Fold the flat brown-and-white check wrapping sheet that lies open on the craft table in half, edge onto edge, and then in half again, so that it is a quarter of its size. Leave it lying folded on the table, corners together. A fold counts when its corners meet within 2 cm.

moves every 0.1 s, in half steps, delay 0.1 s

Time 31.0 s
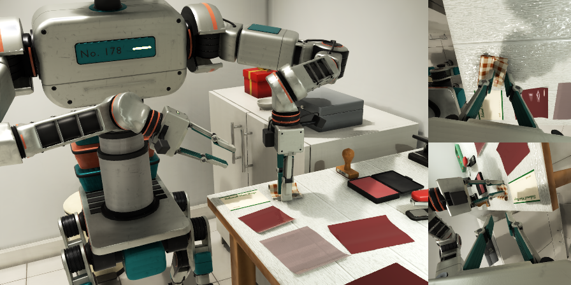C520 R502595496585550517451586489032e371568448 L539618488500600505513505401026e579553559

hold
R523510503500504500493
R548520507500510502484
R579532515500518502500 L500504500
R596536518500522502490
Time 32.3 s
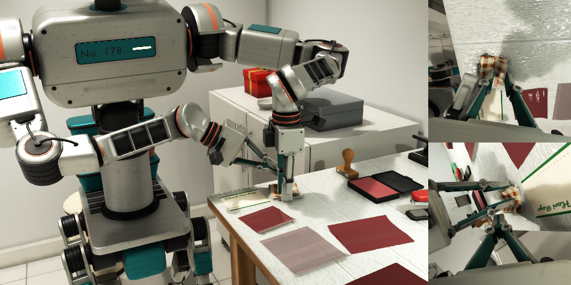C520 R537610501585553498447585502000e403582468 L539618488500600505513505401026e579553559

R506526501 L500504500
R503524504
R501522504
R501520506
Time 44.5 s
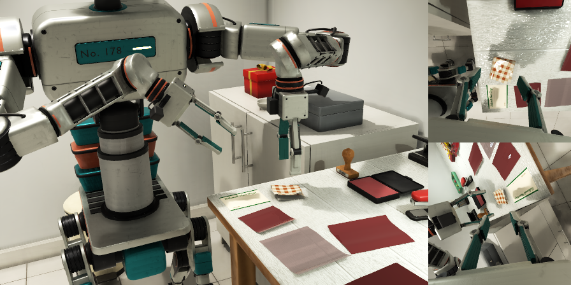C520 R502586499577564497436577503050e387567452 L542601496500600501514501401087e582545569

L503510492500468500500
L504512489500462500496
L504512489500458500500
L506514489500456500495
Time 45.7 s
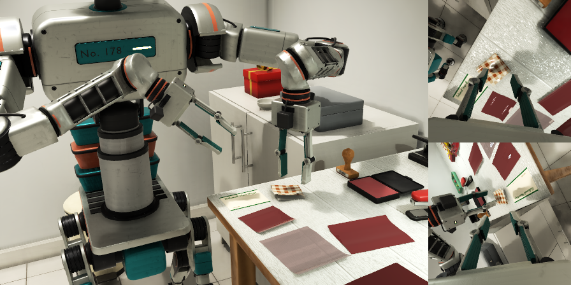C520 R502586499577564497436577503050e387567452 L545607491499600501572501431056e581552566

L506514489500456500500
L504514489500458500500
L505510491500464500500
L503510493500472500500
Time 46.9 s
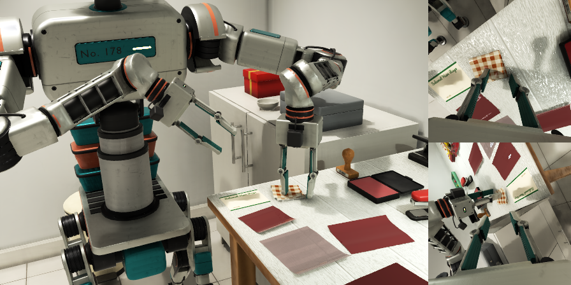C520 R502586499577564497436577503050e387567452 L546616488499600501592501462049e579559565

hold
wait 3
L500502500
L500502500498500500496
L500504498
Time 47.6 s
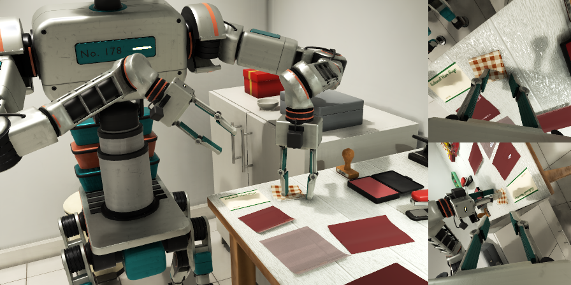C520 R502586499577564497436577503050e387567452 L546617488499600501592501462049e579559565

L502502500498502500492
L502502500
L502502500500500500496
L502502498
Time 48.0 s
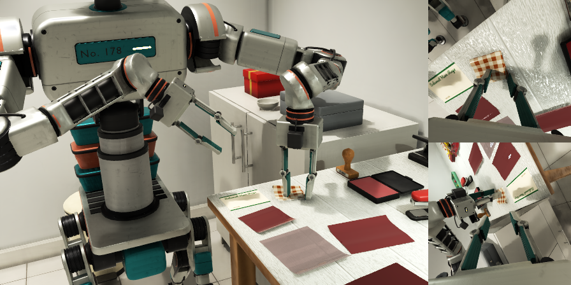C520 R502586499577564497436577503050e387567452 L546617488499600500592501461038e579560566

L502502498500500500496
L504502497
hold
L502502500
hold
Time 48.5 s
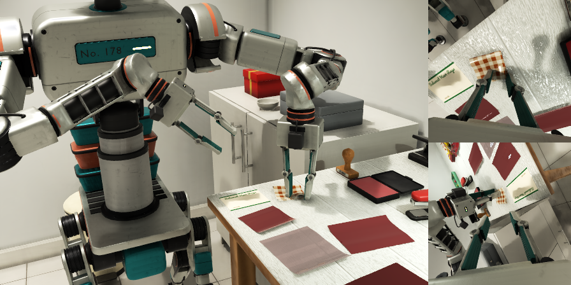C520 R502586499577564497436577503050e387567452 L547617488499600500592501461033e579560566

hold
L500494500
L500484500500500500507
L500466500
L500452500500502500515
L500454502500510498500
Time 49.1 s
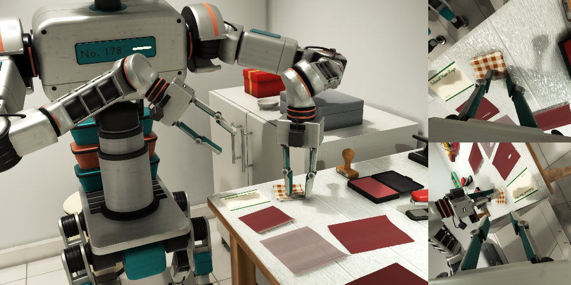C520 R502586499577564497436577503050e387567452 L547615488499600500592501461040e579559566

L497464507500518498512
L496472511500530500500
L494474513500538500513
L494474515502542500500
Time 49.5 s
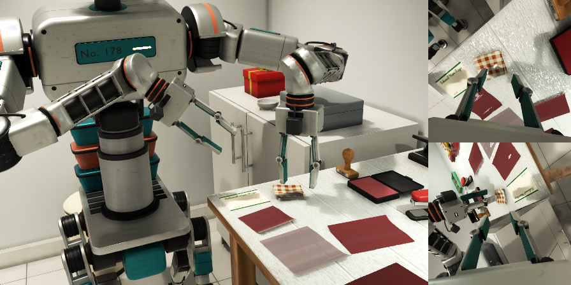C520 R502586499577564497436577503050e387567452 L546609489499600500589500453060e580555565

L494474515502544500512
L494474515500544500500
L494474513500542500505
L494478513500536500500
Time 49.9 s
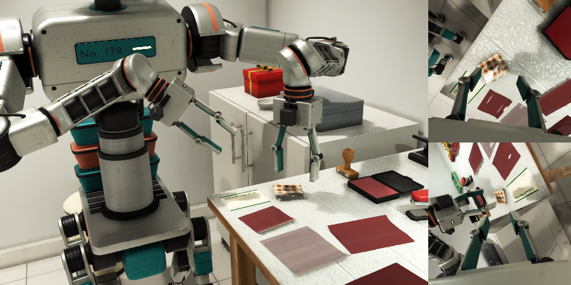C520 R502586499577564497436577503050e387567452 L546604491499600500575501434085e581551566

L495484509500528500500
hold
hold
L500498500
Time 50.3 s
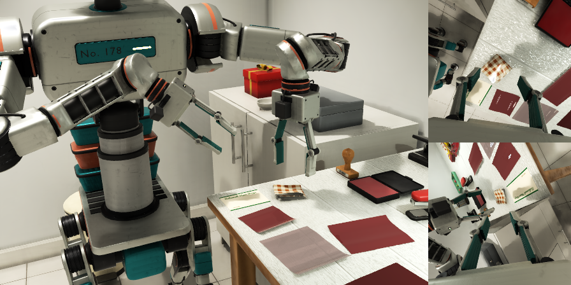C520 R502586499577564497436577503050e387567452 L545601493499600500562500422090e582549567

hold
hold
hold
L495504497500510500492
L491510493500520498479
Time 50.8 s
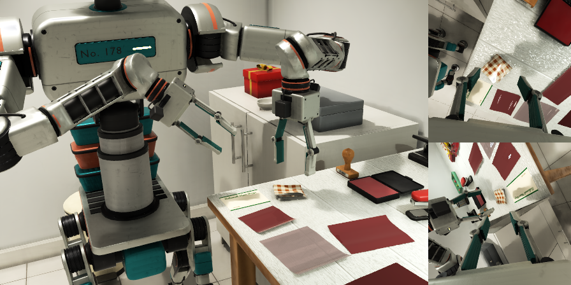C520 R502586499577564497436577503050e387567452 L545601493499600500561500421090e582549567

L486514490500532498500
L482518488502540500470
L482520486502544500500
L480520485502546500488
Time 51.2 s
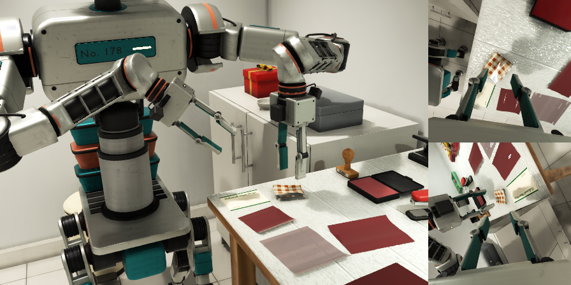C520 R502586499577564497436577503050e387567452 L542603491500600501546501411056e581549565

L479520483500546500500
L480520485500546500488
L480520485500544500500
L482518486500542500494
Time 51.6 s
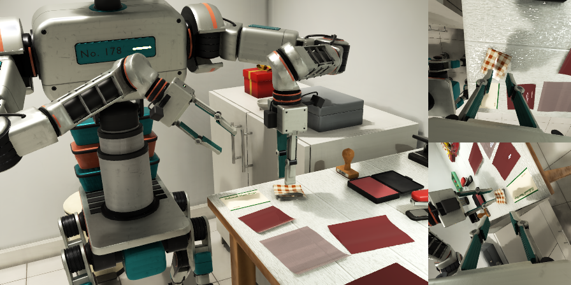C520 R502586499577564497436577503050e387567452 L540606489500600501525501403032e580549561

L484516488500536500500
L489514492500528500500
L493522493500518500500
L497530496
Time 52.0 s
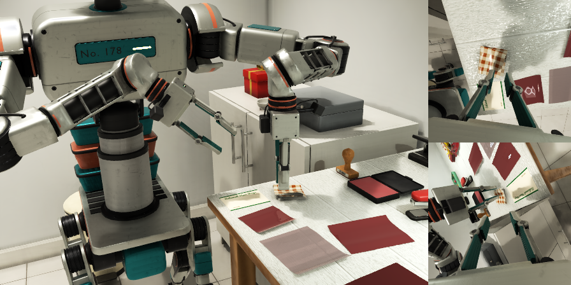C520 R502586499577564497436577503050e387567452 L537609487501600502502502400026e579550558

L498536500
L500534500
L500528500
L500520500
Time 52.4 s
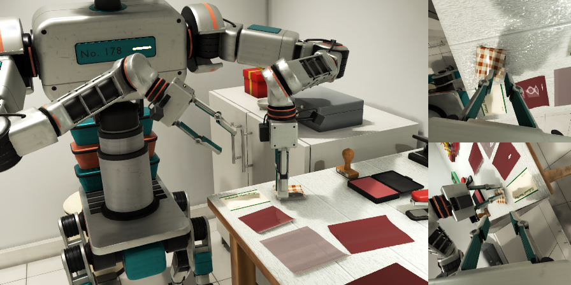C520 R502586499577564497436577503050e387567452 L537615486501600502500502400026e579552558

L500514500
hold
hold
hold
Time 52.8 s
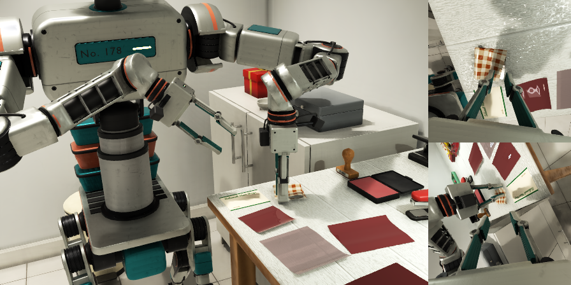C520 R502586499577564497436577503050e387567452 L537617486501600502500502400026e578553558

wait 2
L500502500
L500502500500498500496
L502504500500494502500
L504504499500490502493
L504502499500488502500
L504502497500488500497
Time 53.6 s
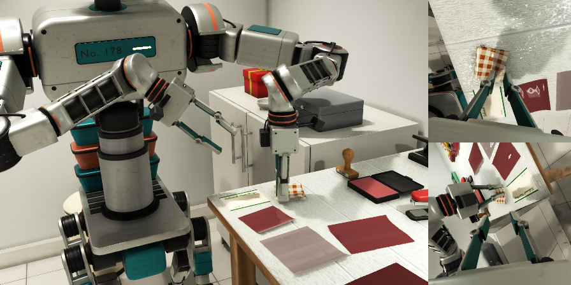C520 R502586499577564497436577503050e387567452 L537617486500600502502502400020e578554558

L504502497502488500500
L504504497502488500497
L504504497502488500500
L504504499500490500500
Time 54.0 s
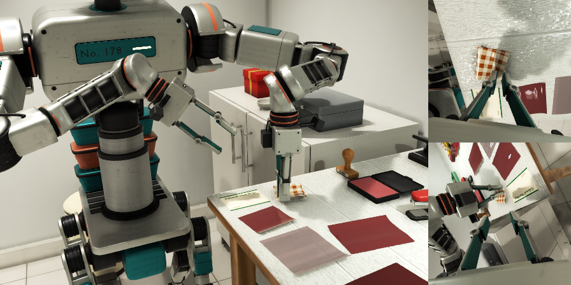C520 R502586499577564497436577503050e387567452 L537618486500600502508502400013e578554558

hold
L502502500
hold
hold
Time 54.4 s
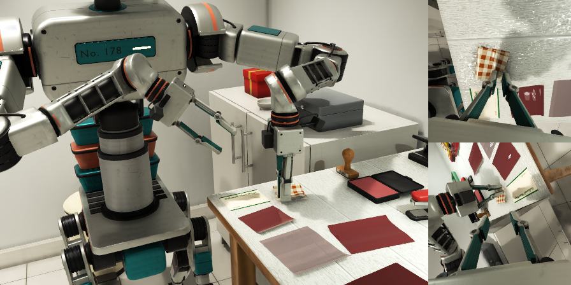C520 R502586499577564497436577503050e387567452 L538618486500600502514502401013e578555558

R520516499500500498490
R542534500499500494475
R567556502499498492500
R583568502500498488478
R593576501500500486500
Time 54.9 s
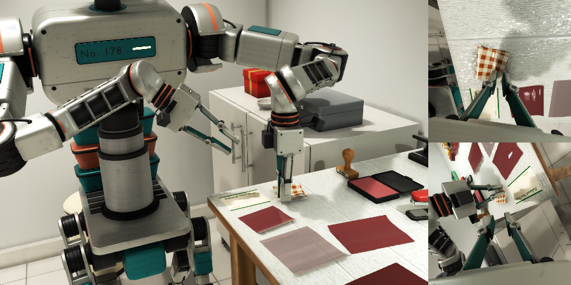C520 R507590499578562497438578503025e389571454 L538618486500600502514502401013e578555558

R595580502500500484488
R595578502498500486500
R589574501498500488500
R575562499
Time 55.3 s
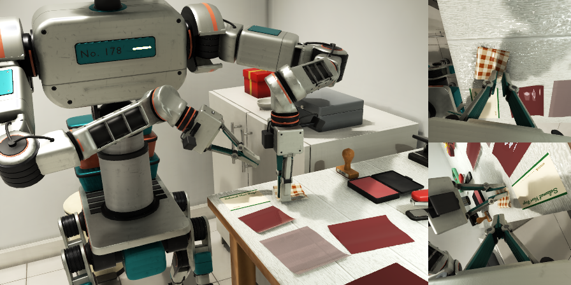C520 R522603500582557497443582502000e395580462 L538618486500600502514502401013e578555558

R558550498499500494500
R538538496
R520532497
R508524499 L500502498
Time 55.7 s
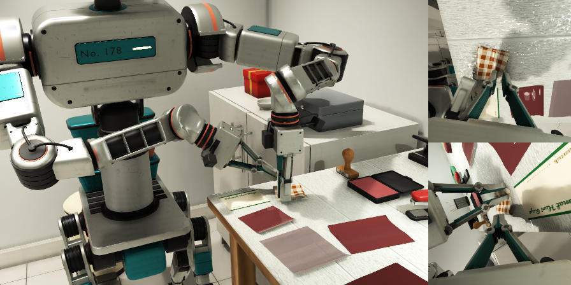C520 R533612499584554497446584502000e401584468 L538618486500600502514502401013e578555558

R504518499 L501500496
R502516498
R501514496 L501500494
R499512496 L499500494
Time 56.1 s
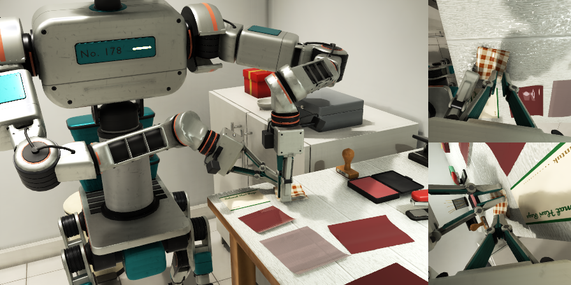C520 R534615499584553497447584502000e401586469 L538618485500600502514502401013e578555558

R499510494 L499500494
hold
hold
hold
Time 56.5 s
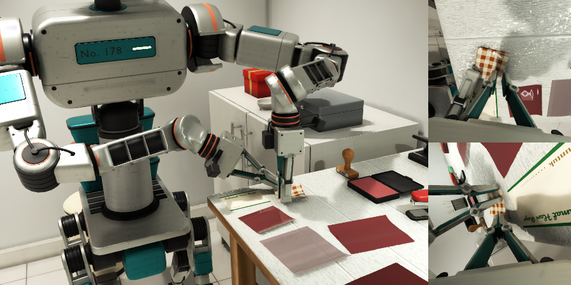C520 R534617499584553497447585502000e400587469 L538618484500600502514502401013e578555557

hold
R500492500
R498480500 L500498500
R488462502 L500492500
R472450502500500500515 L500484500500500500507
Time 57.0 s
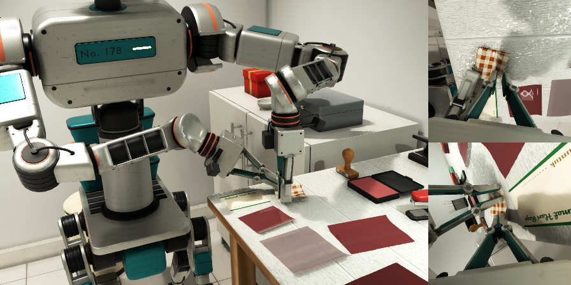C520 R534616498584553497447585502000e400586469 L538618484500600502514502401013e578555557

R452438503501500504500 L500472500
R435430499501498508534 L502460502500500500526
R424424495501500510500 L509448507
R418426492500500514522 L514440514500500500532
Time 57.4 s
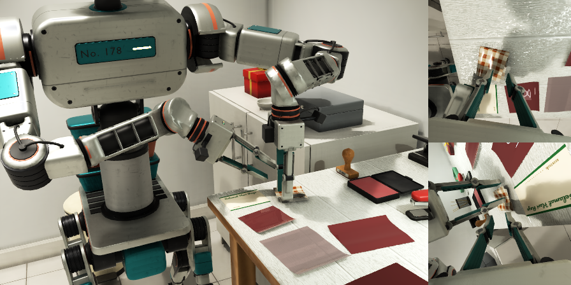C520 R526605499583555497445583502034e397583465 L538613484500600502514502401040e578553557

R416430492500500514500 L521436519
R420432490500500516512 L524434523498498500535
R432444492500498514500 L526438525
R447456494 L526442525498498500521
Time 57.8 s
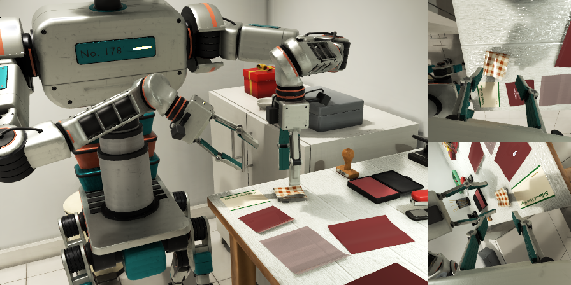C520 R513594497579561497439579502060e391574457 L541602487500600501514501401088e580547560

R467474497501500508500 L524452523
L519462517
L512476510
hold
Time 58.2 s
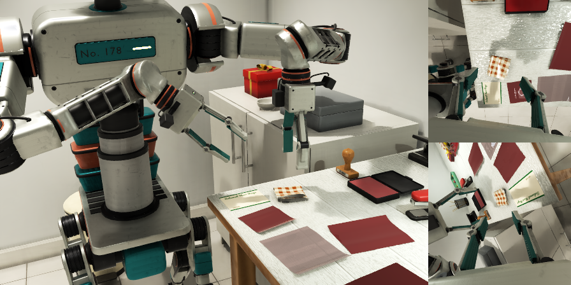C520 R507589496577564497436577502060e389568453 L545595491499600500515500401100e582543565

hold
L500500500500500498500
L500500500
hold
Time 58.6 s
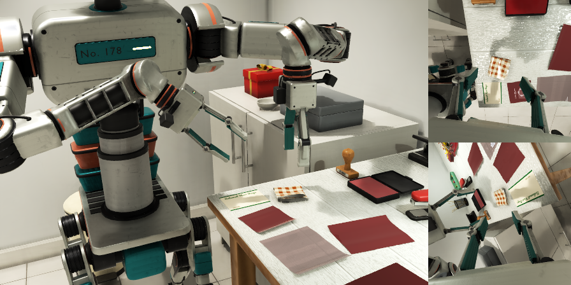C520 R507589496577564497436577503060e389568453 L545594491500600500515501401100e582542566

hold
hold
hold
hold
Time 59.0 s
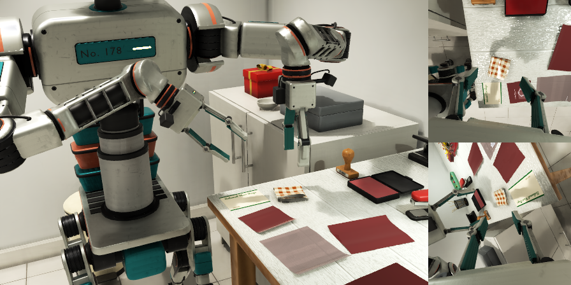C520 R507589496577564497436577503060e389568453 L545594491500600500515500401100e582542566

hold
hold
hold
hold
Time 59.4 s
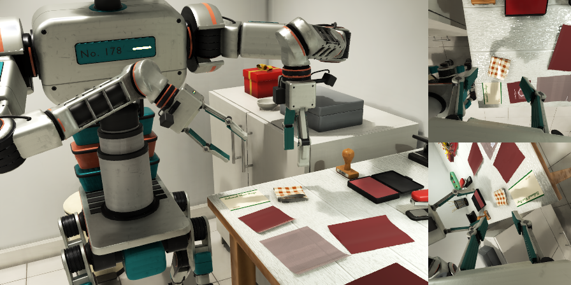C520 R507589496577564497436577503060e389568453 L545594491500600500515500401100e582542566

done
